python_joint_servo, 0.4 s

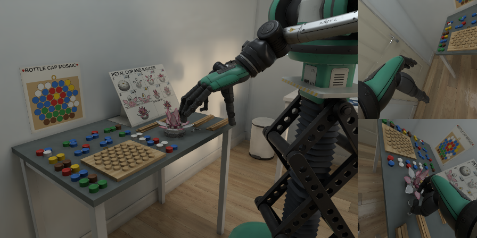R joints -20 59 -10 122 25 -46 33, 376 -287 110, 4 -2 -100, 99 16 3, 11, tips 17 28 106, 18 65 108, 6 44 74, -10 40 66, -22 39 59. L joints 12 93 -28 136 36 -52 69, 415 292 277, 14 1 -99, -99 -4 -14, 96, tips 15 12 123, 21 -106 124, 4 -106 125, -13 -107 122, -28 -104 102. Torso joints 358. Base. Camera 509 880 476, -4 -95 -32, -100 4 1
right.servo_j([-0.356, 1.025, -0.168, 2.136, 0.437, -0.809, 0.575])
right.gripper.move(0.011)
right.move_thumb(0.017, 0.028, 0.106)
right.move_index(0.018, 0.065, 0.108)
right.move_middle(0.006, 0.044, 0.074)
right.move_ring(-0.010, 0.040, 0.066)
right.move_little(-0.022, 0.039, 0.059)
left.servo_j([0.214, 1.618, -0.481, 2.379, 0.635, -0.903, 1.204])
left.gripper.move(0.096)
left.move_thumb(0.015, 0.012, 0.123)
left.move_index(0.021, -0.106, 0.124)
left.move_middle(0.004, -0.106, 0.125)
left.move_ring(-0.013, -0.107, 0.122)
left.move_little(-0.028, -0.104, 0.102)
torso.move(0.358)
base.move(0.000, 0.000, 0.000)

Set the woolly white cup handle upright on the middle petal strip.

right.servo_j([-0.189, 1.343, -0.503, 1.890, 1.124, -0.330, -0.154])
right.move_thumb(0.018, 0.028, 0.107)
right.move_index(0.018, 0.062, 0.108)
right.move_middle(0.005, 0.044, 0.074)
right.move_ring(-0.010, 0.040, 0.067)
right.move_little(-0.021, 0.039, 0.059)
left.servo_j([0.214, 1.619, -0.481, 2.380, 0.635, -0.903, 1.205])
